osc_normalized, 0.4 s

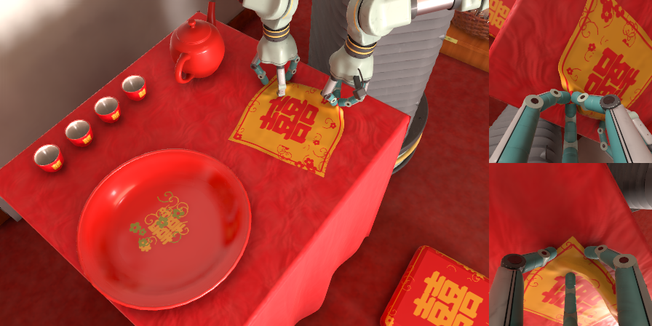R 317 -338 15, 5 0 -100, 45 89 2, 49, tips 0 -33 146, 29 16 146, -27 15 146. L 436 -217 58, 1 -18 -98, 43 -89 17, 1, tips 0 9 143, 7 -3 142, -7 -4 142. Camera 1092 -439 831, -55 -1 -83, 10 99 -7

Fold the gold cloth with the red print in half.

[0.039, -0.004, -0.009, 0.000, 0.000, 0.000, 1.00, 0.000, 0.128, -0.047, -0.139, -0.079, -0.067, 0.138, -0.078, -0.068, 0.004, -0.002, -0.003, 0.000, 0.000, 0.000, 0.71, 0.000, 0.000, 0.000, 0.000, 0.000, 0.000, 0.000, 0.000, 0.000]
